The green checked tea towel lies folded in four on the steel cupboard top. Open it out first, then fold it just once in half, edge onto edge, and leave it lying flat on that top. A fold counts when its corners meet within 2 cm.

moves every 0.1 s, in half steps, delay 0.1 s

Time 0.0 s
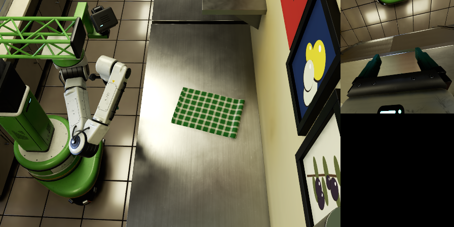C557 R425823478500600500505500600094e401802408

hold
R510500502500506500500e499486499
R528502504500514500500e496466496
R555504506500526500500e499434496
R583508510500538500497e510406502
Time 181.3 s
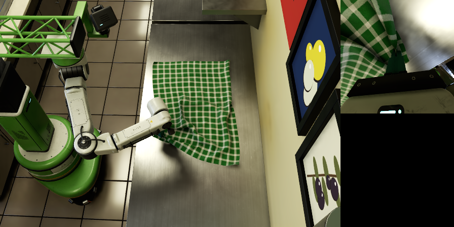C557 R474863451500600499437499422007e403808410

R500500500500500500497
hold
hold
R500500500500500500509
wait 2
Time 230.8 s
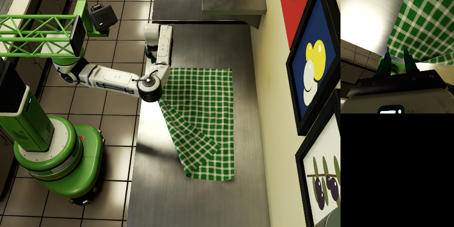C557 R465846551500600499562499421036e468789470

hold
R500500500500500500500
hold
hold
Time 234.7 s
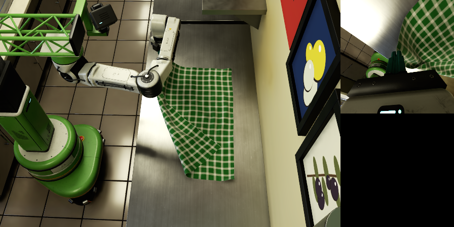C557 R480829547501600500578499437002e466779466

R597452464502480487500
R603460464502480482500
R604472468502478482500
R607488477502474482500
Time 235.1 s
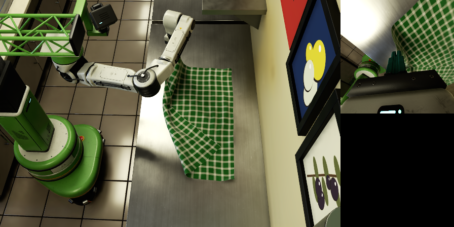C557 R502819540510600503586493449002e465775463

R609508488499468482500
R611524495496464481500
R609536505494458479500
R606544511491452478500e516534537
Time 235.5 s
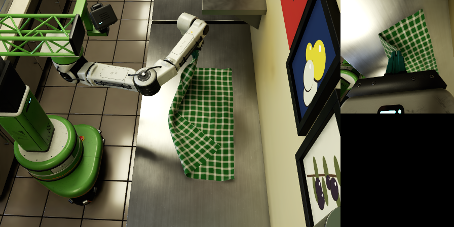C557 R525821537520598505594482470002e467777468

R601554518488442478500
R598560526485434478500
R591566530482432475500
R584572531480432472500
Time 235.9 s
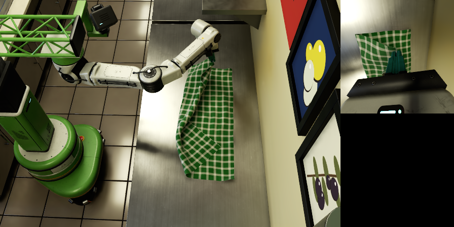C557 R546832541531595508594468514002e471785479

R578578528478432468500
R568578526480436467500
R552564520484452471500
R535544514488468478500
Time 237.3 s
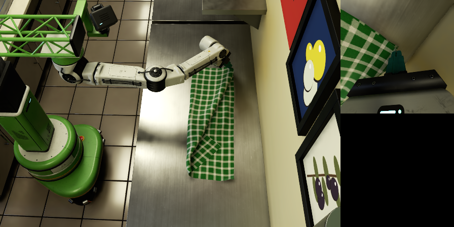C557 R565852548551585514559453566002e472797486

R504510502
R508518500500500497500
R511522498
R510520499
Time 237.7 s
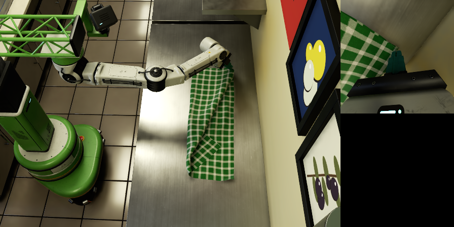C557 R566856548552584514558453566002e472799487

R507514499501498499500
R503508500
hold
hold
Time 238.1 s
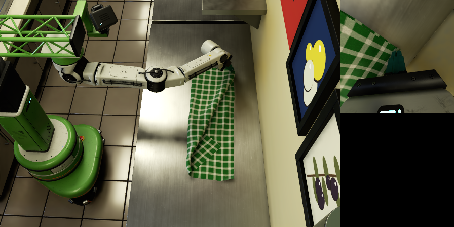C557 R567858548552584515558452566002e472800488

hold
R500498500500500500522
hold
hold
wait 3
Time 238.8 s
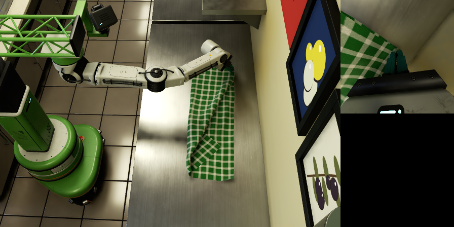C557 R567858548552584515558452566017e472800488

hold
hold
R500500503
R504502504
R511504512
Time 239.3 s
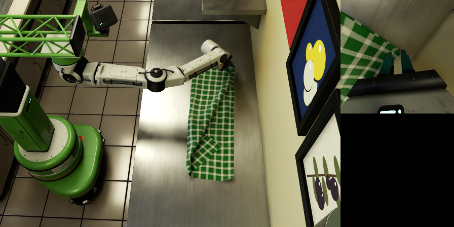C557 R568858548552584515557452566024e472800489

R518504519
R519504520
R515502516
R511500509
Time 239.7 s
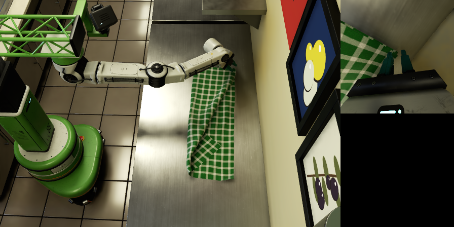C557 R571859552552584516558452566024e473801497

hold
R501500501
hold
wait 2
R497486500500502500500
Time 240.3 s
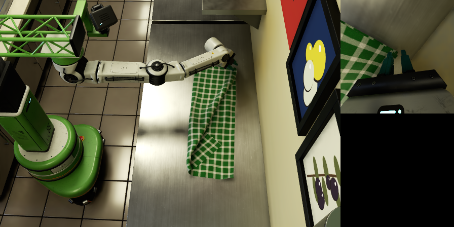C557 R572859553552584515557452566024e473801498

R494470497500504500504
R488454490508514503500
R481448482515526508510
R477450475522540512500
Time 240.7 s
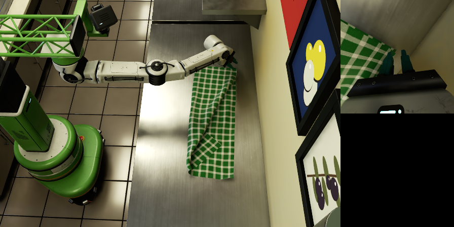C557 R570853551552584515563451560032e473796493

R475458474528548515500
R481472477524542514500
R488480484517530509500
R493490493507516504500
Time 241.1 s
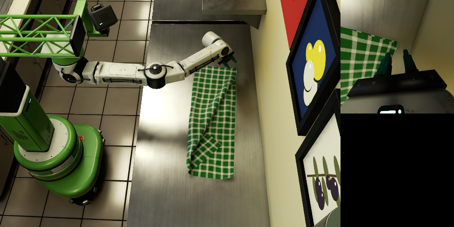C557 R566845546548586514581450530034e472793487

R496496496501506501503
hold
R500500500
hold
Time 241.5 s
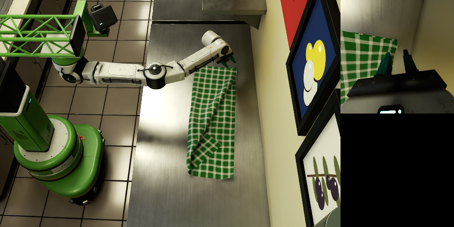C557 R565844545548587513583450525035e472792486

hold
hold
R495496483504508504500
R489492459508520509500
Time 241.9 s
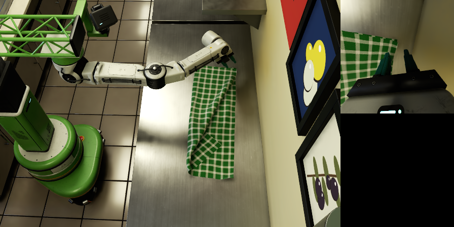C557 R565844544547587513584451523037e472792486

R483486426512534513500
R476484407515544519500
R473482394515550522500
R470482391515554522500
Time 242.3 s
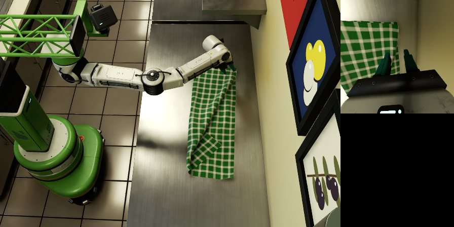C557 R561841526540591509592461492037e470790474

R471482390513556520500
R473482389511556520500
R471482390509556519500
R471482390508556517500e482492457
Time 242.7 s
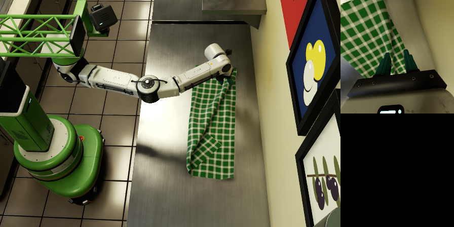C557 R555837503529596503584476452037e466787462

R471488390507556516500
R471494390507558513500
R473502389507558507500
R473508389507558504503
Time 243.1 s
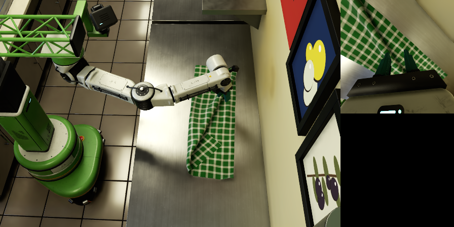C557 R549836479520598498559486420037e460786452

R473512389508558503500
R473512389508558503500
R473512389508556503500
R474512390507556502500
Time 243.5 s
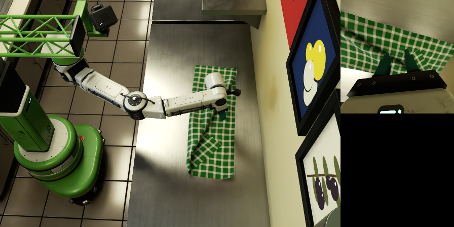C557 R544838456517599496521493402040e453788442

R474512390506556503500
R475510397506554503500
R480508420504544502500
R486504444503530500503
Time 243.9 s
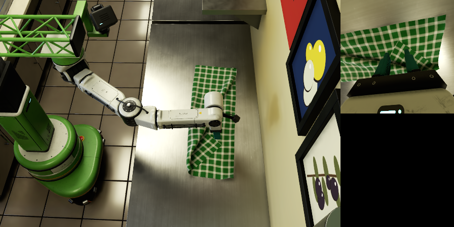C557 R539841435513599495483497402040e449788436

R493502471500514500500
hold
hold
hold
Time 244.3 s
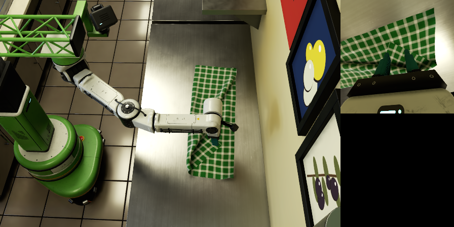C557 R538841431513599494476498403043e448789435

hold
hold
R500498500
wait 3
R503518506500494500500
R505542512501488499500
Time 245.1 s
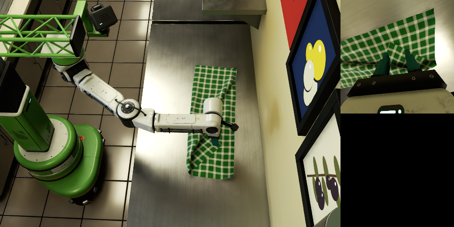C557 R538842431513599495478497402043e448789436

R506568519503480500500
R506580521503476500500
R506572519501482499500
R503554509501490499500
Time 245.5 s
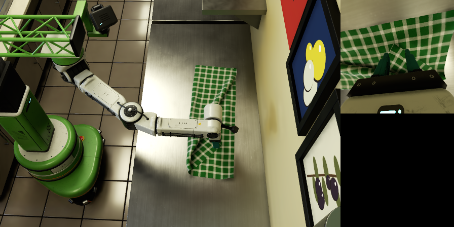C557 R540857435514599498492499400043e449798437

R501536501
R500524500500500500492
R499510501
R497504500500500500490
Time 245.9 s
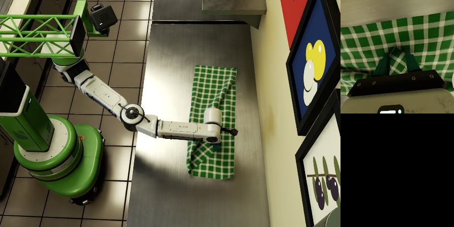C557 R540862436514599499494499400043e449800437

R496504501
R494504500500500500490
R496504498500500500490
R496504498500500500490
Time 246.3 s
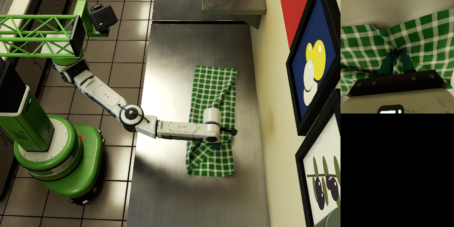C557 R539862436514599499494500400023e449800437

R494504500500500500490
R494504500500500500491
hold
R497504500500500500495
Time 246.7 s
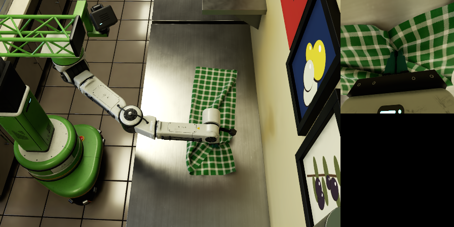C557 R539862436514599499494500400007e448800436

R494504500
hold
hold
hold
R496490498
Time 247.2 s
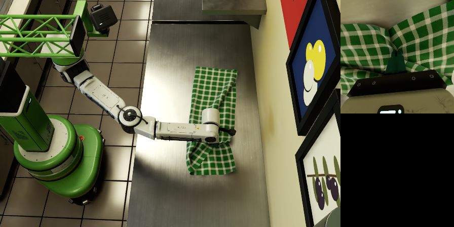C557 R538862436514599499494500400003e447801435

R493470496
R492442488500504500500
R491422481499508499500
R492418474497512497500
